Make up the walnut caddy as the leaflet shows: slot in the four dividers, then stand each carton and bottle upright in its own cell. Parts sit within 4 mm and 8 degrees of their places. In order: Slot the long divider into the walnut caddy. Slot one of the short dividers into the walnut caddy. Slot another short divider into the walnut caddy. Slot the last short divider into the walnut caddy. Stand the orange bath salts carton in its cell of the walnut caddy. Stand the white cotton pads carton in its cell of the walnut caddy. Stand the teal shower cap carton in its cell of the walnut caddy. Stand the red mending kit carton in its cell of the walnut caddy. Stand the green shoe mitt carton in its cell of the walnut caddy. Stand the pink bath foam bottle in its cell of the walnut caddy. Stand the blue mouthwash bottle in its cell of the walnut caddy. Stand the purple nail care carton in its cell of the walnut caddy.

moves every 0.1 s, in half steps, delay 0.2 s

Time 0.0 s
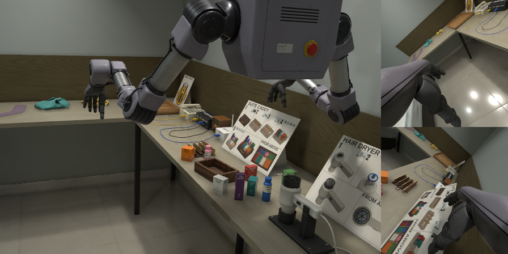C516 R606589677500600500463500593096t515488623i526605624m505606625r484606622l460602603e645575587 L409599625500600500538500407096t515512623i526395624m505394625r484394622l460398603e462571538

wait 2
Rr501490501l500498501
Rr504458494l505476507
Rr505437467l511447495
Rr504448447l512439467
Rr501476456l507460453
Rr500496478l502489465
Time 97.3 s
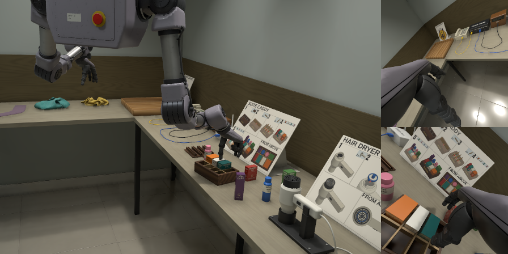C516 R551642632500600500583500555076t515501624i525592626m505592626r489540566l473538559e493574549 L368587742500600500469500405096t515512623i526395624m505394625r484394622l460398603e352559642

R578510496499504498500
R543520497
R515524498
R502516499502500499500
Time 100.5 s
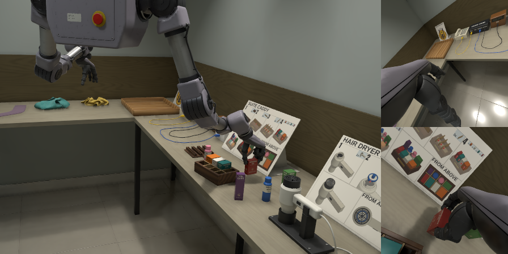C516 R574645631500600500587500549046t515516624i523576625m505576625r488541558l473538553e508571556 L368587742500600500469500405096t515512623i526395624m505394625r484394622l460398603e352559642

hold
Rr500501499l500501499
hold
R496492500
R493478500501500502500
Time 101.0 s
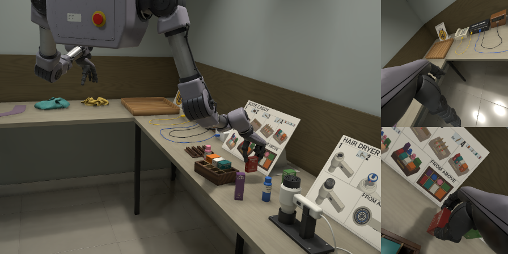C516 R574644631500600499587500549046t515516624i523576625m505576625r488542556l472540551e508570555 L368587742500600500469500405096t515512623i526395624m505394625r484394622l460398603e352559642

R479462492505498504500
R454444484508494509500
R430450476509492514500
R414470472511490517500
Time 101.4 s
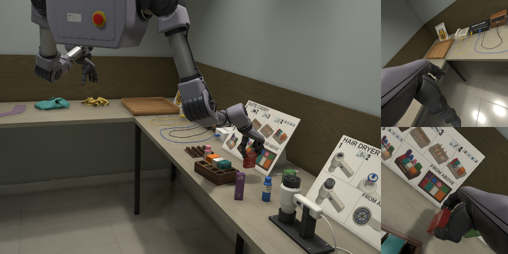C516 R570637631498600502586501550046t515516624i523576625m505576625r488543556l472540551e508570551 L368587743500600500469500405096t515512623i526395624m505394625r484394622l460398603e352559642

R420490475511492517500
R442498480509494514500
R470500490505496508500
hold
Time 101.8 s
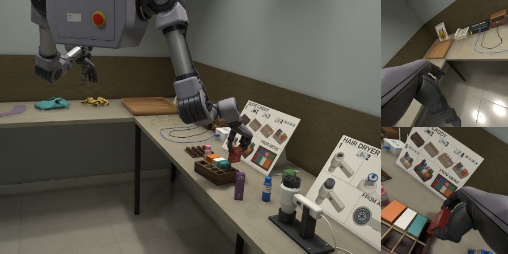C516 R553632625487599509583506556046t515516624i523576625m505576625r488543556l472540551e504568536 L368587742500600500469500405096t515512623i526395624m505394625r484394622l460398603e352559642

hold
hold
R500528500
R500550500
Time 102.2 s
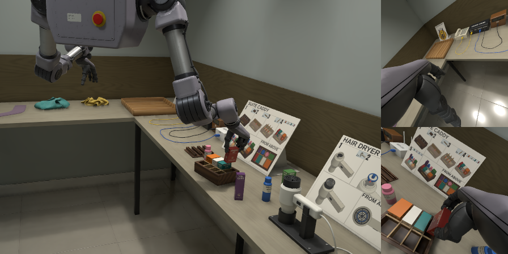C516 R551632625485598510582507557046t515516624i523576625m505576625r488543556l472540551e503567533 L368587742500600500469500405096t515512623i526395624m505394625r484394622l460398603e352559642

R498544501501500502500
R500526500
R502516499
R502512499
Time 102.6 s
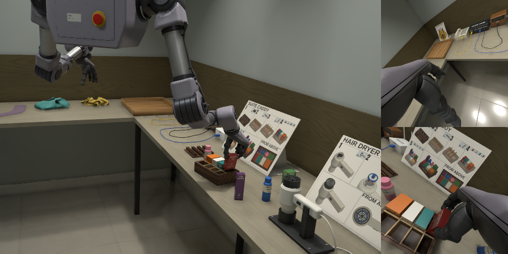C516 R551640625484598510582508557046t515516624i523576625m505576625r488543556l472540551e501569536 L368587742500600500469500405096t515512623i526395624m505394625r484394622l460398603e352559642

R506508498
R509508499499500498500
R502510503495500492500
R493518507490500485500
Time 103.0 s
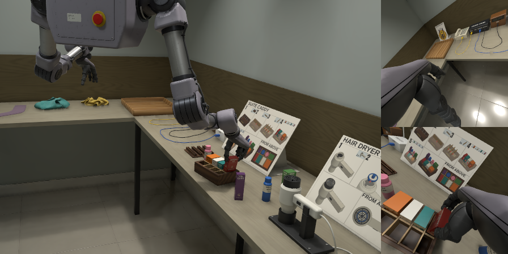C516 R551642624484598510582508557046t515516624i523576625m505576625r488543556l472540551e501569537 L368587742500600500469500405096t515512623i526395624m505394625r484394622l460398603e352559642

R486530509488500481500
R486536509489500483500
R489532505492500488500
R494526502
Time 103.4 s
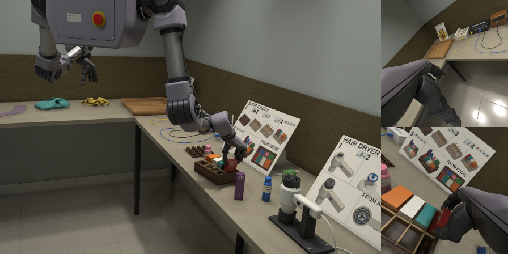C516 R550647625494600504582503556046t515515624i523576625m505576625r488543556l472540551e496572542 L368587742500600500469500405096t515512623i526395624m505394625r484394622l460398603e352559642

R498516501499500498500
R500508500
R500504500
hold
